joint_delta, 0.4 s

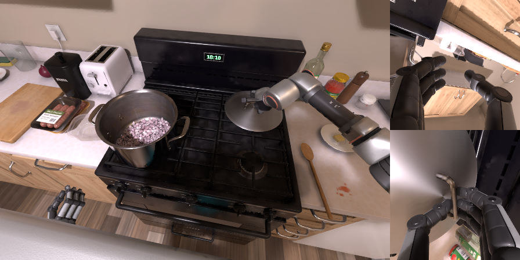R joints 60 29 -62 78 -142 60 -151, 759 -148 1013, 67 12 -73, 69 25 67, 4, tips 0 -12 145, 23 9 146, 0 10 146, -23 9 146. L joints -54 -1 17 115 13 30 -66, 253 486 936, 96 29 3, -25 89 -38, 31, tips 0 26 145, 23 -23 146, 0 -23 146, -23 -23 146. Torso joints 830. Camera 125 13 1554, 61 11 -78, 18 -98 0

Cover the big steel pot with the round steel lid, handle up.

R522508508522517533498496t500523488i500490495m500488495r500488495 L502504425414422598394501t500500500i500500500m500500500r500500500
